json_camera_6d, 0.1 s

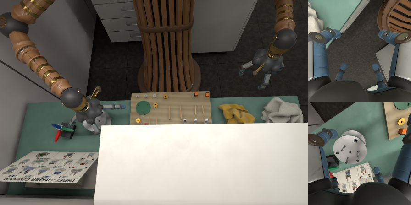R -293 79 1051, 10 34 94, 32 88 -35, 169, tips 0 -94 179, 145 0 158, 0 94 179, -146 0 157. L 559 -162 1080, 10 33 94, -99 2 10, 150, tips 0 85 179, 85 0 179, 0 -84 179, -84 0 179. Base. Camera 1125, -10 -33 -94
{"right": {"position": [-0.293, 0.079, 1.051], "rotation": [0.941, -0.338, 0.022, 0.323, 0.878, -0.352], "gripper": 0.169, "thumb": [0.000, -0.094, 0.179], "index": [0.145, 0.000, 0.158], "middle": [0.000, 0.094, 0.179], "ring": [-0.146, 0.000, 0.157]}, "left": {"position": [0.559, -0.162, 1.080], "rotation": [-0.019, 0.943, -0.333, -0.994, 0.016, 0.104], "gripper": 0.150, "thumb": [0.000, 0.085, 0.179], "index": [0.085, 0.000, 0.179], "middle": [0.000, -0.084, 0.179], "ring": [-0.084, 0.000, 0.179]}, "base": [0.000, 0.000, 0.000]}

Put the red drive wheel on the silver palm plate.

{"right": {"position": [-0.266, 0.079, 1.046], "rotation": [0.947, -0.322, 0.016, 0.307, 0.885, -0.351], "gripper": 0.154, "thumb": [0.000, -0.089, 0.179], "index": [0.146, 0.000, 0.157], "middle": [0.000, 0.082, 0.179], "ring": [-0.146, 0.000, 0.157]}, "left": {"position": [0.559, -0.162, 1.080], "rotation": [-0.019, 0.942, -0.334, -0.994, 0.016, 0.104], "gripper": 0.150, "thumb": [0.000, 0.085, 0.179], "index": [0.084, 0.000, 0.179], "middle": [0.000, -0.085, 0.179], "ring": [-0.085, 0.000, 0.179]}, "base": [0.000, 0.000, 0.000]}
